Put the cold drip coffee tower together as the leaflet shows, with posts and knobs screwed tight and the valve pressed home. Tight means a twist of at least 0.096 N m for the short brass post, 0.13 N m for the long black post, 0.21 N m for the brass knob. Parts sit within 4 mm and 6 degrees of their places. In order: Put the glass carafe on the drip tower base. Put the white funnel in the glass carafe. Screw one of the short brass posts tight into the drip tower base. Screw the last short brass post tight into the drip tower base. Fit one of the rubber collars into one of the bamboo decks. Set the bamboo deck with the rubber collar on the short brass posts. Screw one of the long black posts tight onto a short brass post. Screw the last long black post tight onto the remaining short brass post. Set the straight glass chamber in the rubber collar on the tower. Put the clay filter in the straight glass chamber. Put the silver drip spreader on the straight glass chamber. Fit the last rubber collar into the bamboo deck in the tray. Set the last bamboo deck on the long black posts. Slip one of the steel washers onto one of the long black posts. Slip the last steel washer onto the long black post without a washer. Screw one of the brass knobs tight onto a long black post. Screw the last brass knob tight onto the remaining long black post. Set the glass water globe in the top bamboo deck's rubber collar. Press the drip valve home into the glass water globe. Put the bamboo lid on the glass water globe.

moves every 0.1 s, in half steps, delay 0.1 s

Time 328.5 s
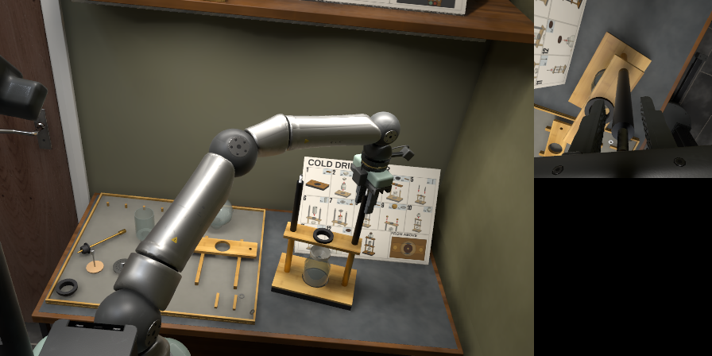C535 R581701510500600501548501412034e497643476

R500500500499398498500e502488491
R500500500500400500500
R500500500498400501500
R500498500500400500500
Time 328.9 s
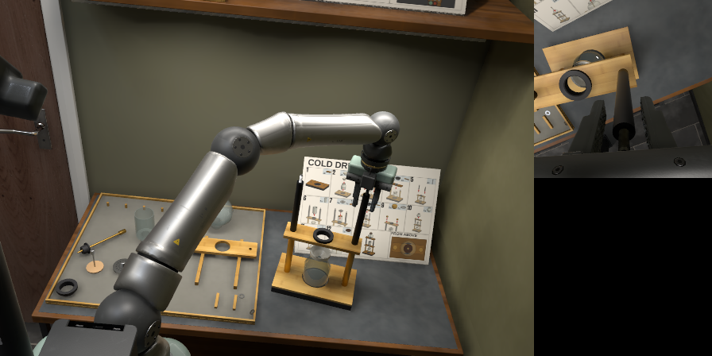C535 R581700510500600500596500471034e498640473

R500500500500400500500e504490491
R502500499499400498500
R500500500499400498500
R500500500500400500500
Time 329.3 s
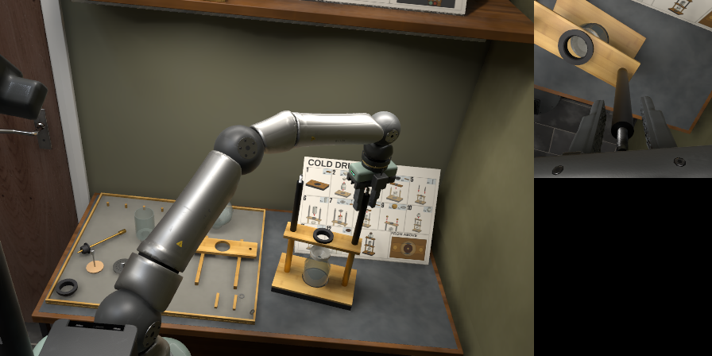C535 R581700510501600500589499545034e500637470

R500500500500400500500e507492488
R500500500500400500500
R500500500499400498500
R500498500499404498500
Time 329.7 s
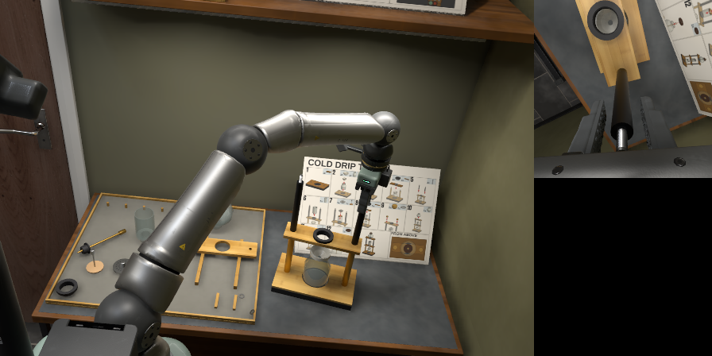C535 R581700510500600500533500595034e502635467

R500498500500422500500
R500500500500442500500e503498495
R500502500500470500500
hold
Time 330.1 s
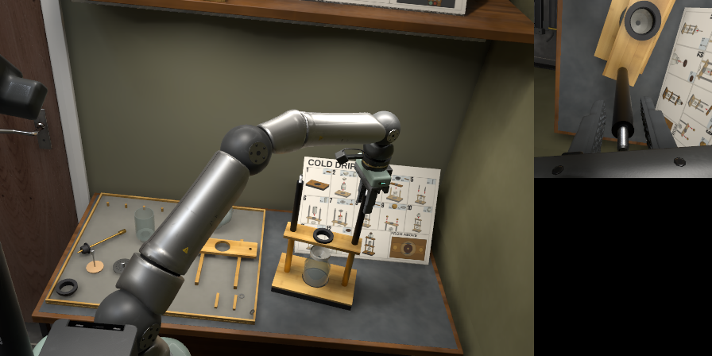C535 R581700510501600501473500596034e503633464

R500500500
R500500500500500500500
R500500500
R500500500500500500466
hold
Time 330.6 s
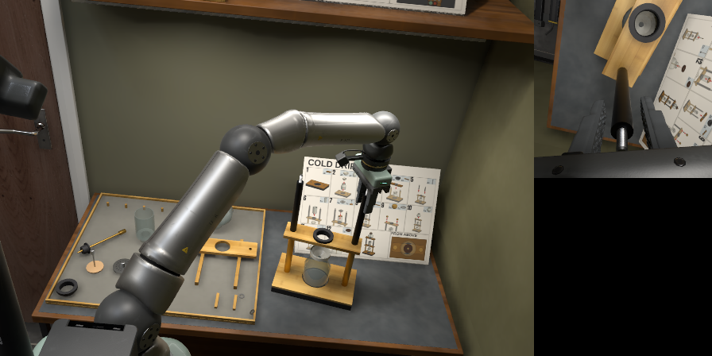C535 R581700510501600500469500595034e503633465

hold
hold
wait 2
R500500500500520500500
R500500500500544500500
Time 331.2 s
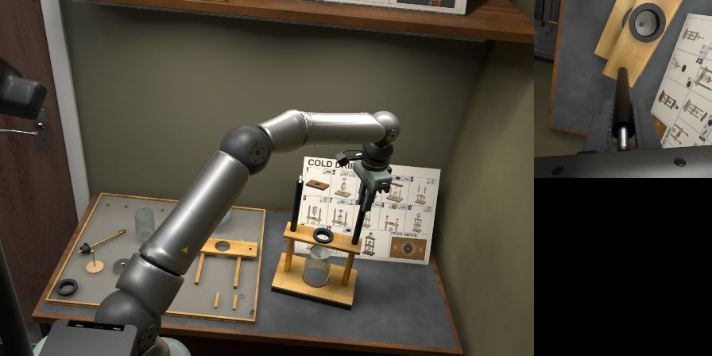C535 R581700510501600500469500595017e503633465

R500500500500566500500
R500500500500584500500
R498500501500592500500
R498500501501594502500e490510517
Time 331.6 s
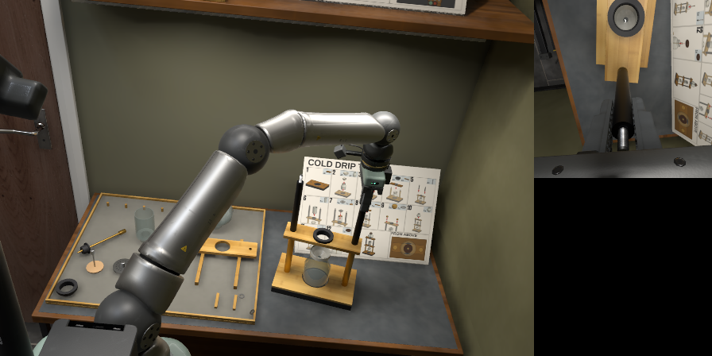C535 R581700510501600500517500599017e502634466

R500500500502594501500
R501500502500594500500
R501500502500594500500
R501500502502594499500e491512515
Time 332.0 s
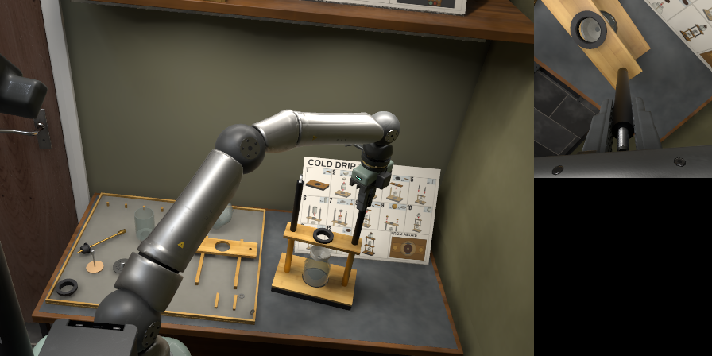C535 R581700510501600500578500563017e500636469

R500500500502594499500
R501500502502594499500
R501500502502594499500
R501500502502594499500e493514514
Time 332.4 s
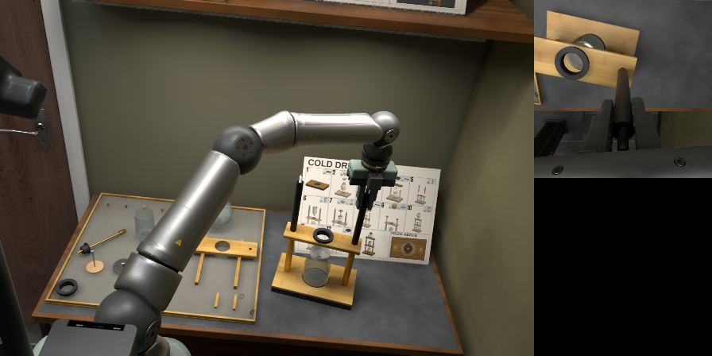C535 R581700510500600500600500496017e499639472

R500500500502594499500
R500500500500590500500
R500500500500574500500
R500500500500552500500
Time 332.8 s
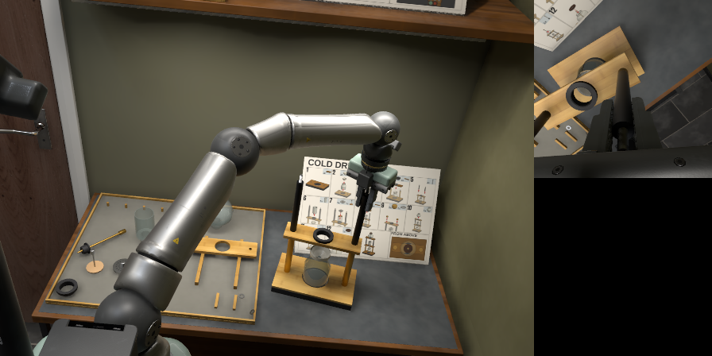C535 R581700510500600500573500432017e498642475

R500500500500528500500
hold
hold
R500500500500520500500
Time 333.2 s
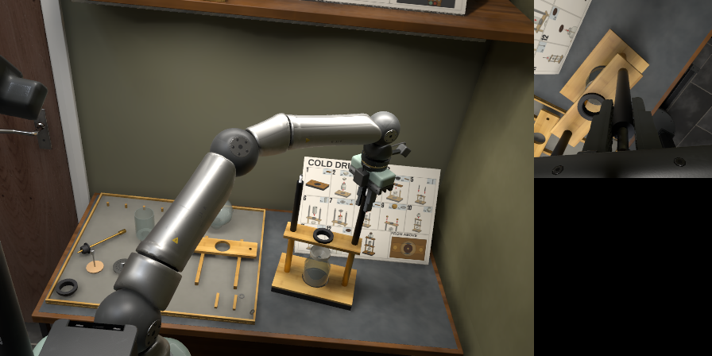C535 R581700510500600500554500416017e497642475

R500500500500542500500e496508509
R500500500500566500500
R501500502500584500500
R500500500502592499500
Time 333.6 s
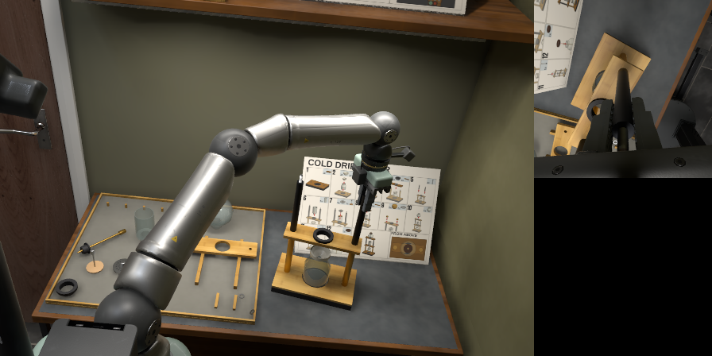C535 R581700510500600500526500404017e497644477

R500500500502594499500e494516510
R501500502502594499500
R501500502502594499500
R500500500502594499500
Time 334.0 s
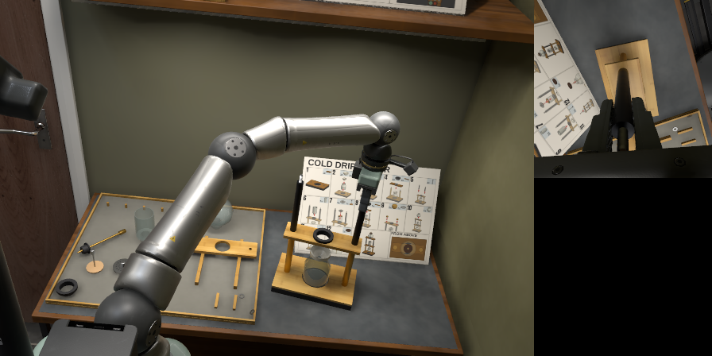C535 R581700510500600500457500410017e496647478

R500500500502594499500e497512511
R501500502502594499500
R501500502502594499500
R500500500502594499500
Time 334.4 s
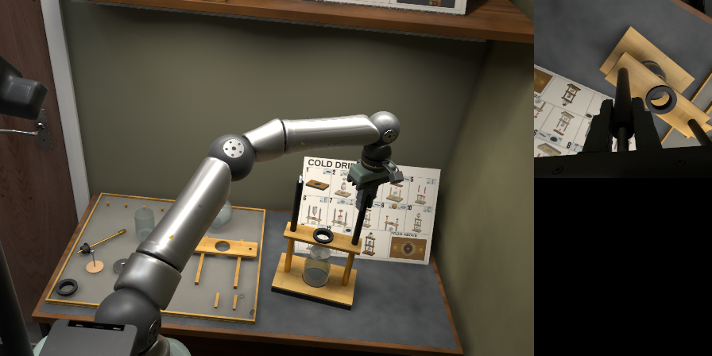C535 R581701510500600500408500460017e496649480

R500500500502594499500e498514509
R501500502502594499500
R501500502500590500500
R500500500502574499500
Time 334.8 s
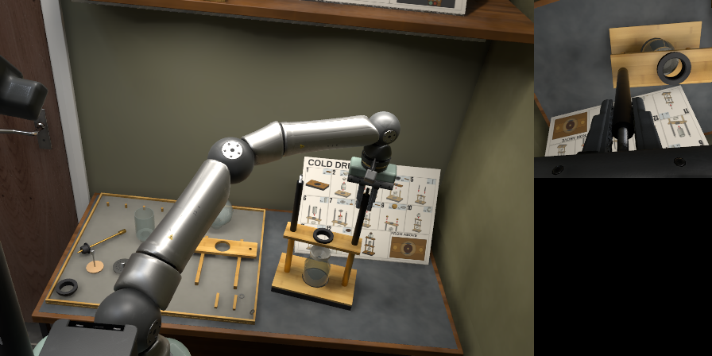C535 R581701510500600500405500531017e496652482

R500500500502554499500
R500500500500528500500
R500500500500508500500
hold
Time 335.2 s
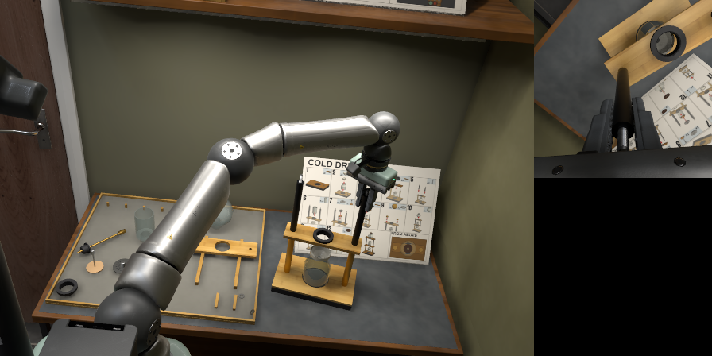C535 R581701510501600500426500567017e496653482

hold
R500500500500500500517
hold
hold
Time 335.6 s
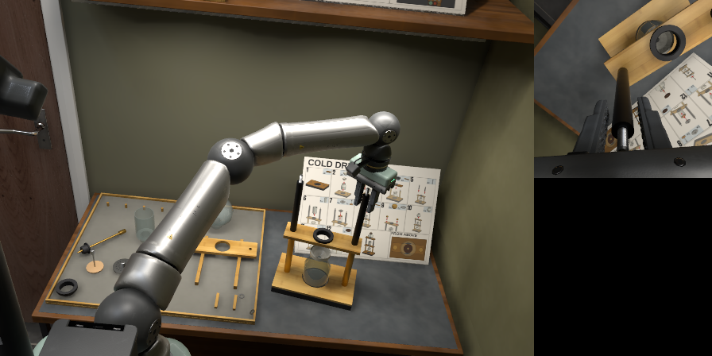C535 R581701510501600500426500567034e495653482

hold
R500500500500488500500e499504504
R500500500500468500500
R501502502500444500500
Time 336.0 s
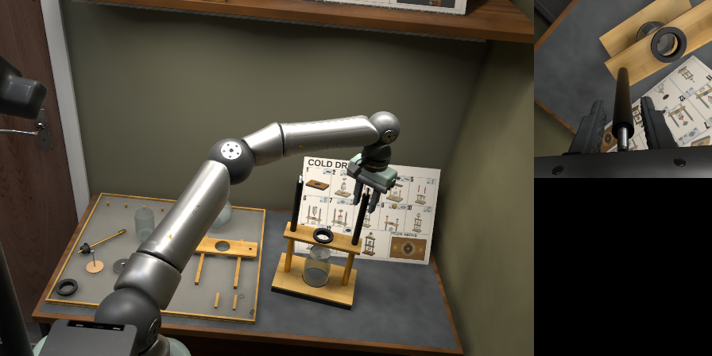C535 R581700510501600500421500562034e495653482

R500500500500418500500
R500498500500404500500e498490494
R499500498500400500500
R500502500500400500500
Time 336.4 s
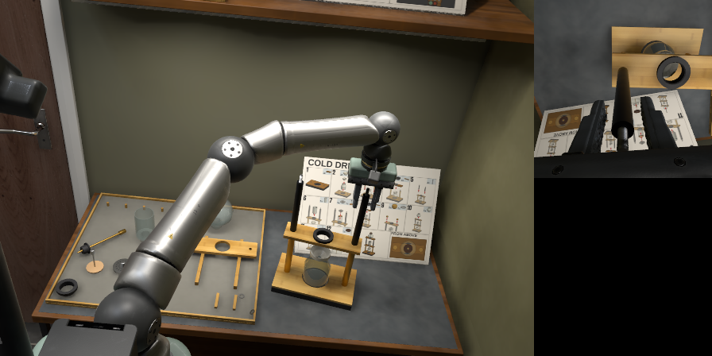C535 R581701510500600501400500503034e495651481

R500500500500400500500e500490494
R500500500500400500500
R500500500500400500500
R499498498499400498500e500488492
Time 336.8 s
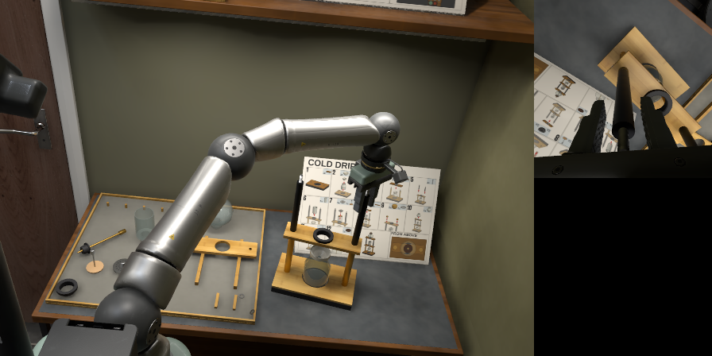C535 R581701510500600501426500433034e496648480

R500500500499400498500
R499500502500400500500
R502498499500400500500e504486491
R500500500500400500500
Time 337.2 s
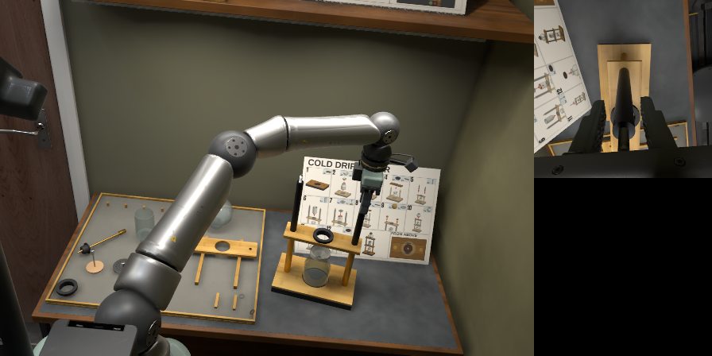C535 R581701510500600501493501400034e496645477

R500500500498400501500
R499498498499400498500e502490491
R500500500499400498500
R499500502500400500500
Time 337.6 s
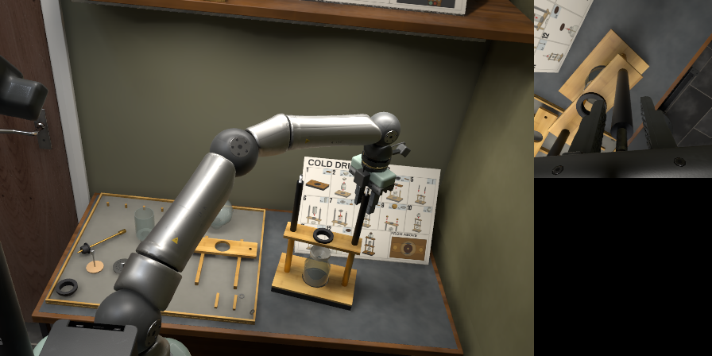C535 R581701510500600501557500418034e497643475

R500500500500400500500
R500500500499400498500
R498500501499400498500e504490493
R502500499498400501500
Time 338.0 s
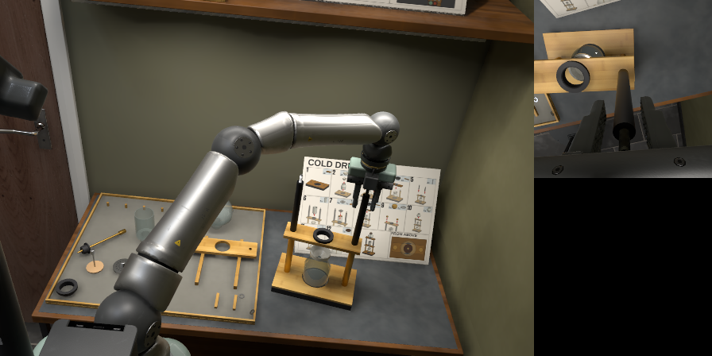C535 R581701511501600500599500490034e498639472

R502500499498400501500
R500498500500400500500
R498498501500400500500e501486489
R500500500500400500500
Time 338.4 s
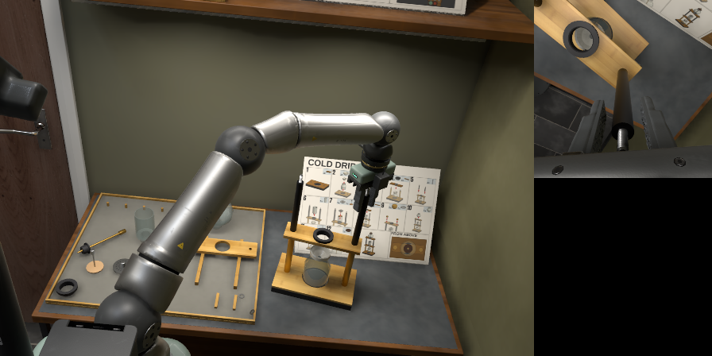C535 R581700510500600500579500562034e500637469

R500502500500400500500
R501500498499400498500
R500500500499400498500e505492488
R499500502500410500500
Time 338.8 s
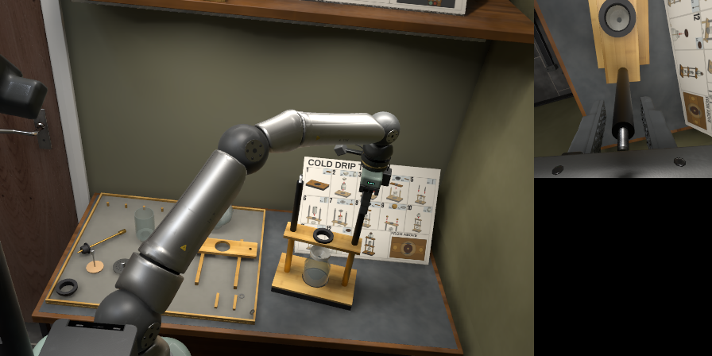C535 R581701510501600500514500599034e502634467

R500500500500430500500
R501498498500458500500
R500500500500482500500
hold
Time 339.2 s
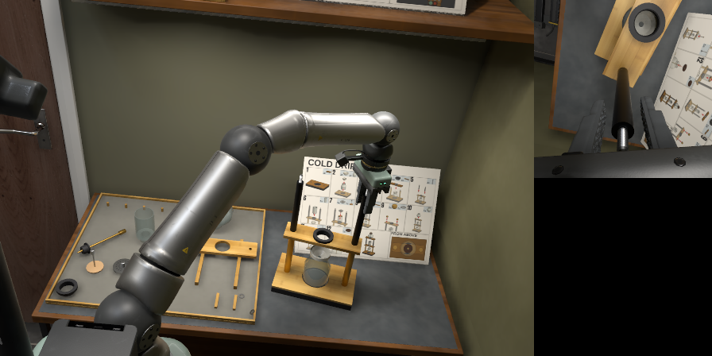C535 R581700510501600500471500596034e503633464

hold
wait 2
R500500500500500500466
hold
hold
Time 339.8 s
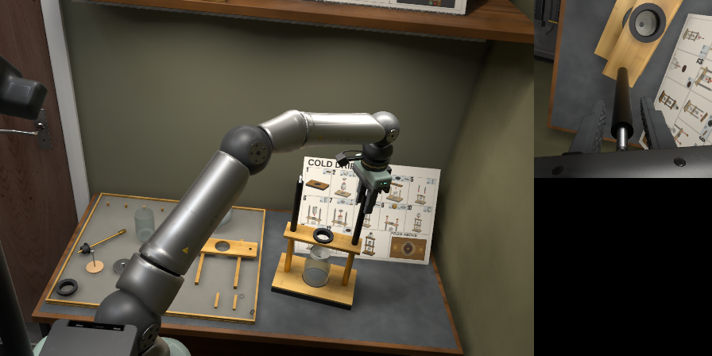C535 R581701510501600500469500595033e503633464

hold
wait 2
R500500500500520500500
R500500500500544500500
R500500500500568500500e491508515
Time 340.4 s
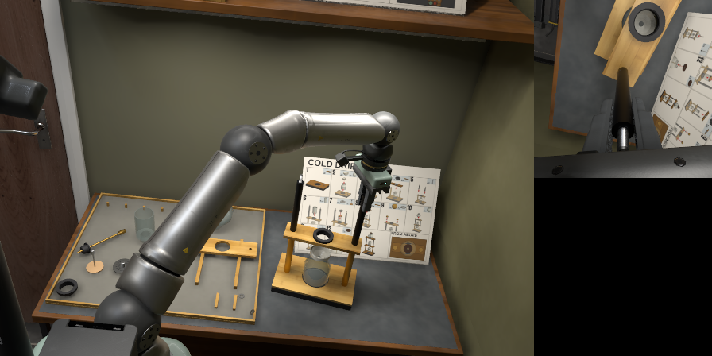C535 R581701510501600500475500597017e503633465

R498500501501584502500
R499500502500592500500
R500500500502594499500
R500500500502594501500e491510515
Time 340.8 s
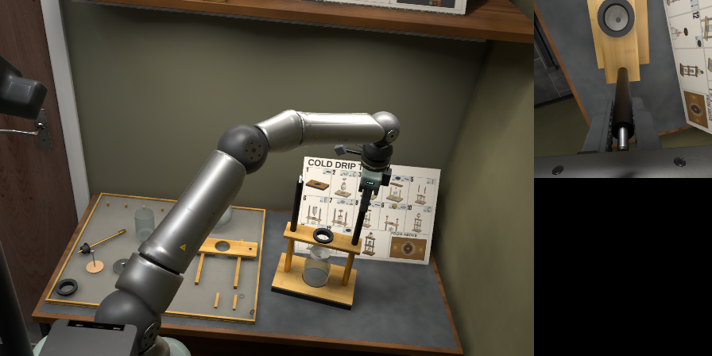C535 R581701510501600500534500594017e501635467

R501500502502594501500
R499500502500594500500
R500500500500594500500
R500500500500594500500
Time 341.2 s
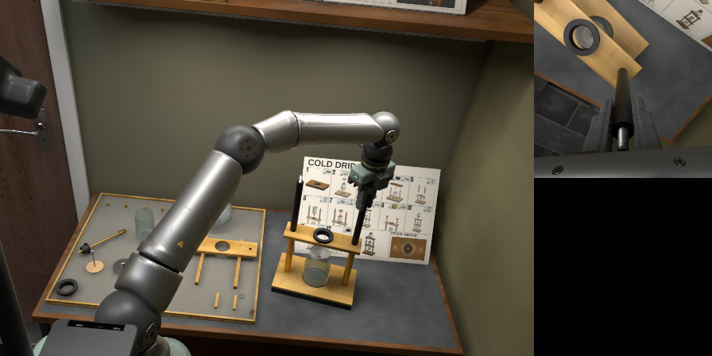C535 R581701510500600500588500548017e500637470

R499500502500594500500e491514515
R499500502502594499500
R500500500502594499500
R500500500500594500500
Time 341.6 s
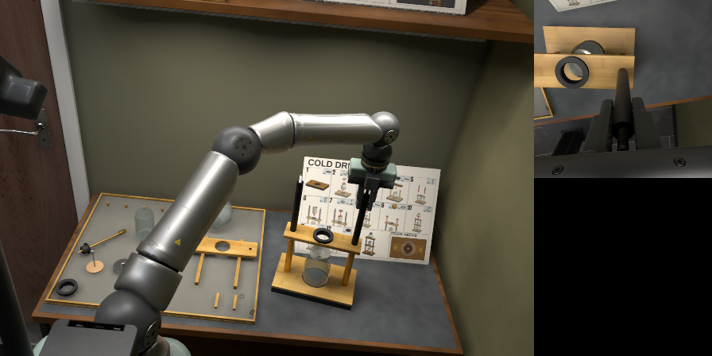C535 R581701510500600500598500478017e498640473

R501500502500590500500e493516514
R500500500500574500500
R500500500500552500500
R500500500500528500500
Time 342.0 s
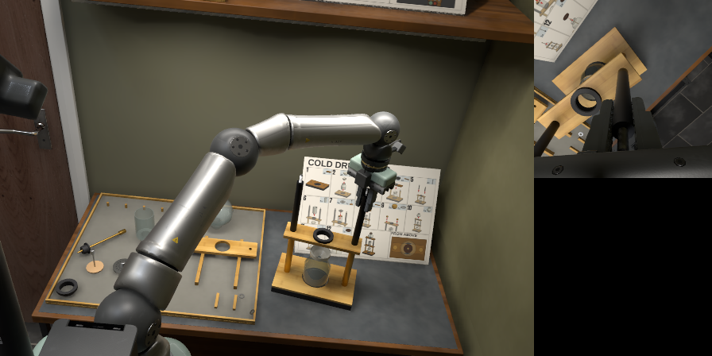C535 R581701510500600500564500423017e497642475

hold
hold
R500500500500520500500
R501500502500542500500
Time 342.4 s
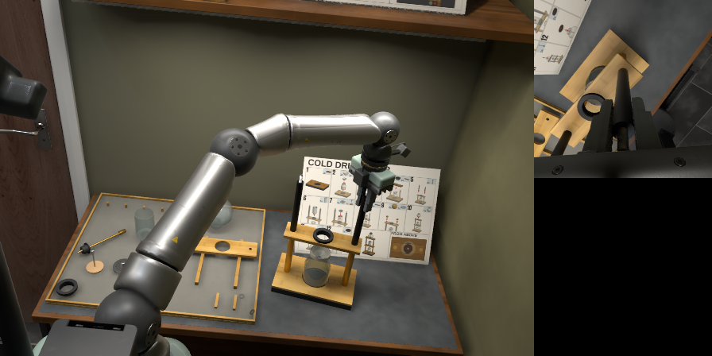C535 R581701510500600500554500416017e497643476

R500500500502566499500
R500502500502584499500e495514512
R501502502500592500500
R501502502500594500500
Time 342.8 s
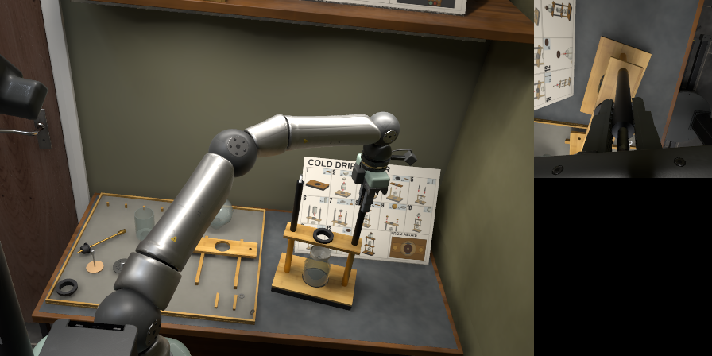C535 R581701510500600500518500402017e496644477

R500502500502594499500
R500502500502594499500e497514511
R501502502502594499500
R501502502502594499500
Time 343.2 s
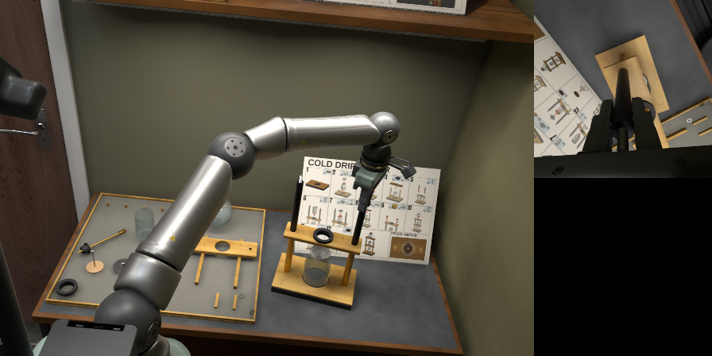C535 R581701510500600500449500414017e496647479

R500502500502594499500
R501502502502594499500e496514509
R501502502502594499500
R500502500502594499500
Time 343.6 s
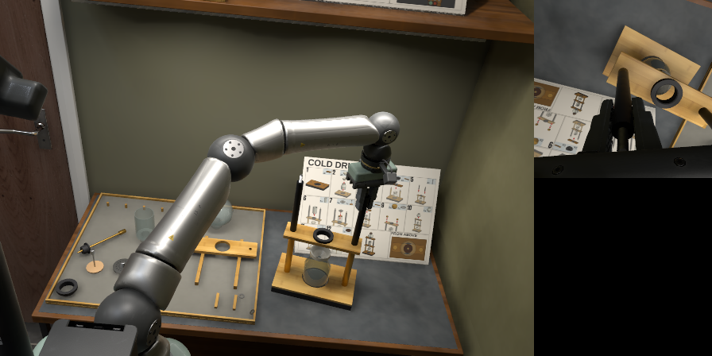C535 R581701510500600500403500478017e496650481

R500502500502594499500e498512509
R501502502502590499500
R501502502502574499500
R500502500502554499500
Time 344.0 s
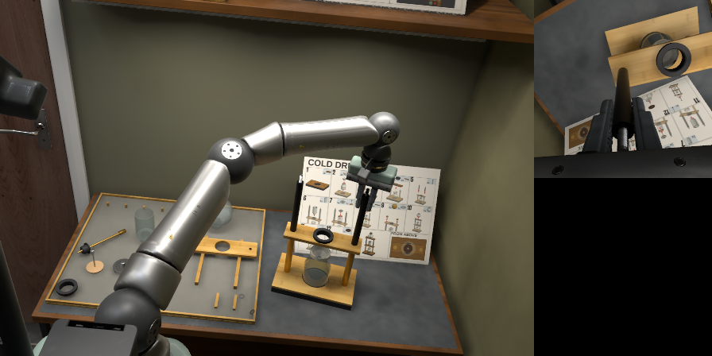C535 R581701510501600500411500546017e495653482

R500502500500528500500
R501502502500508500500
hold
hold
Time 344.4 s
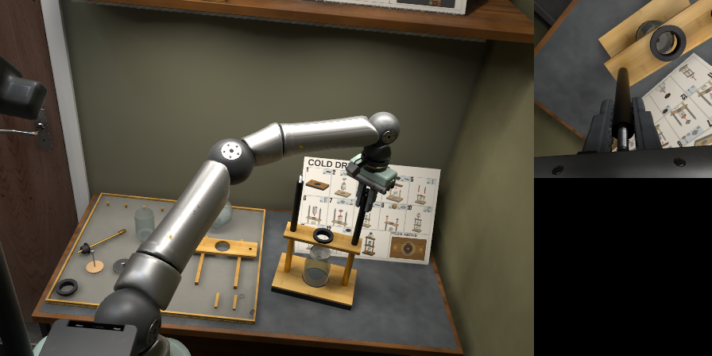C535 R581701510501600500426500567017e496653482

R500502500502500499517
hold
R500500500
hold
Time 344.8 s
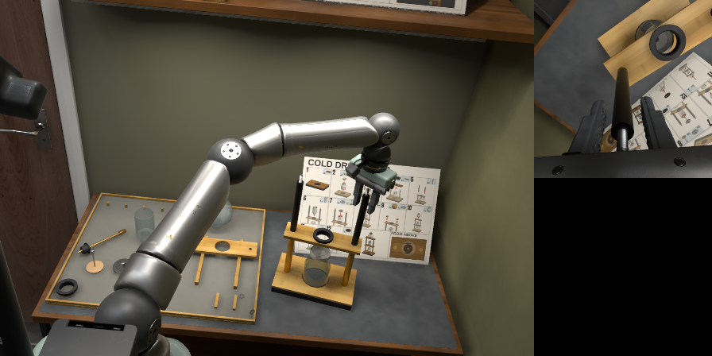C535 R581701510501600501426500567034e495653482

R500498500500488500500
R500498500500468500500e501502502
R500500500500442500500
R500502500498418501500
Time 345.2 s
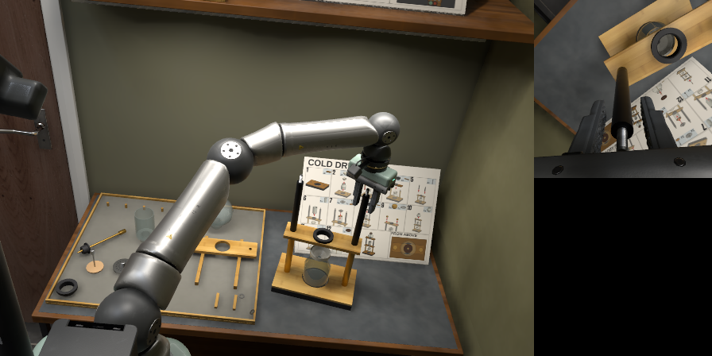C535 R581701510501600501419500559034e495653482

R500500500499404498500
R500500500499400498500e498490494
R500500500500400500500
R500500500500400500500
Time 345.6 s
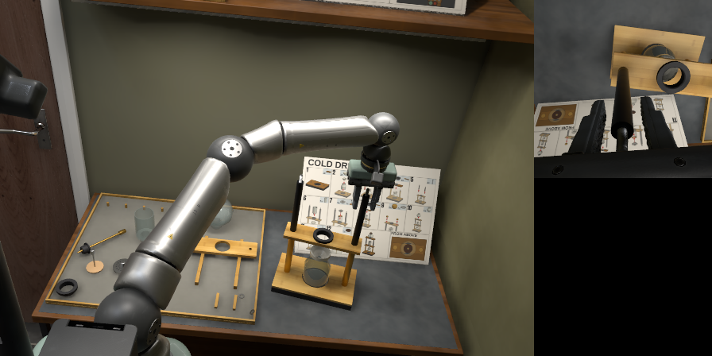C535 R581701510501600501400501503034e495651481

R499500498500400500500e501488496
R500500500498400501500
R502500499498400499500
R500498500500400500500e502488491
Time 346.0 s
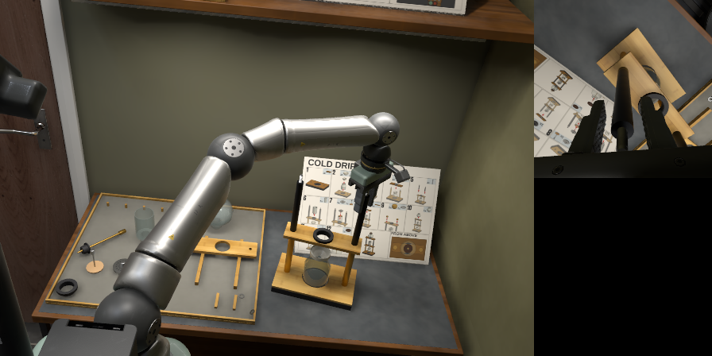C535 R581701510500600501432500426034e496648480

R498500501500400500500
R500500500500400500500
R500498500500400500500e504488491
R500500500500400500500
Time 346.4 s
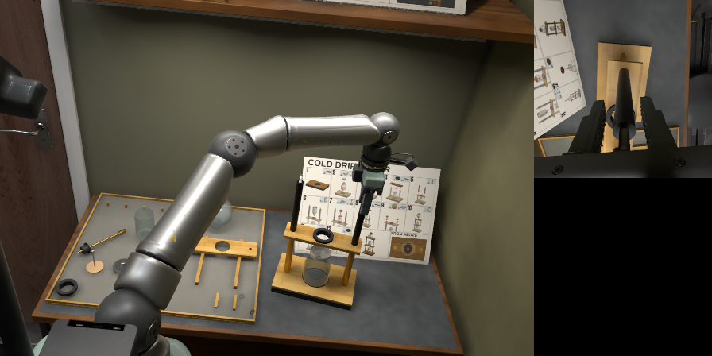C535 R581701510500600500502500400034e496645477

R500502500500400500500
R501500498499400498500
R500500500499400498500e502490491
R501500502500398500500
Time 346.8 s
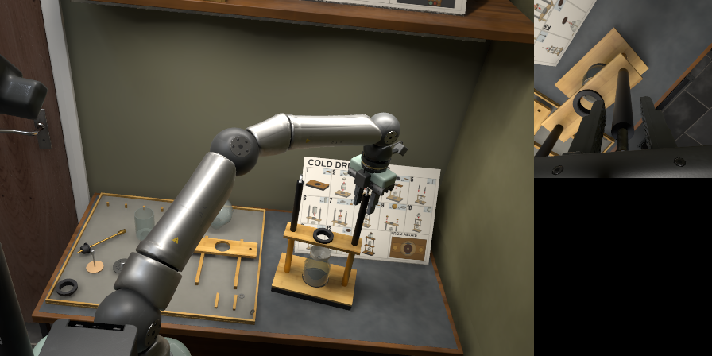C535 R581701510500600500571500430034e497641475

R500500500498400501500
R499498498499400498500
R498500501499400498500e502488491
R500500500500400500500
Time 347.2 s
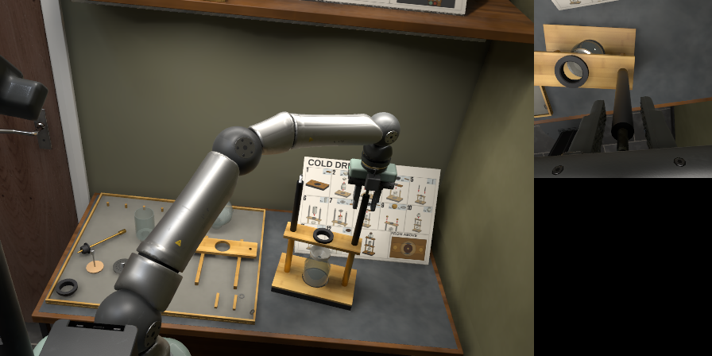C535 R581701510500600500600500499034e499639472

R502500501500400500500
R500498500500400500500
R498500501499400498500e504492491
R500500500499400498500
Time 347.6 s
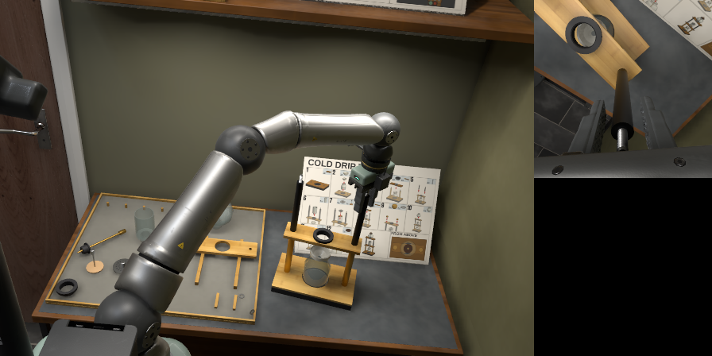C535 R581701510500600500572500569034e501636469

R500500500500400500500
R502500499500400500500
R500500500500410500500
R500500500500432500500e503494495
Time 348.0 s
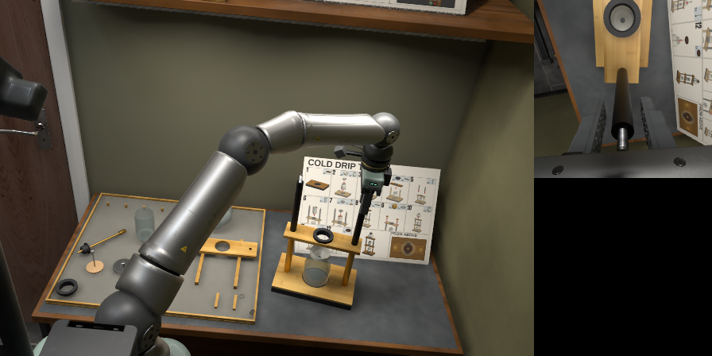C535 R581701510501600500504499600034e502635466

R500500500499458498500
R498502501500482500500
R500500500500496500500
R502500499
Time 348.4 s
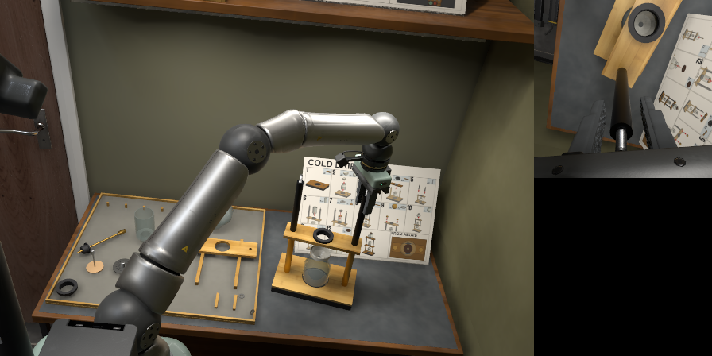C535 R581701510501600501469500595034e503633465

hold
R500500500500500500466
R500500500
hold
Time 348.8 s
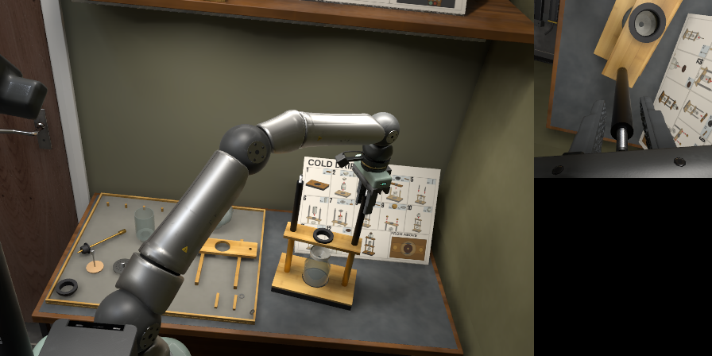C535 R581701510501600501469500595020e503634465

hold
hold
hold
R498500501500522500500
R500500500500546500500
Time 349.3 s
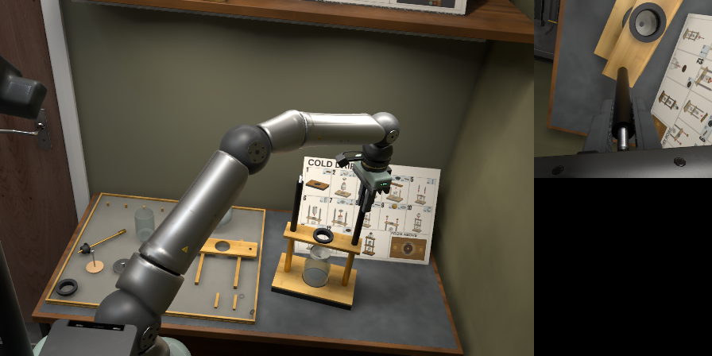C535 R581701510501600500471500596017e503634465

R500500500501572502500
R498500501501590502500
R498500501501598502500e490512517
R498500501502600501500
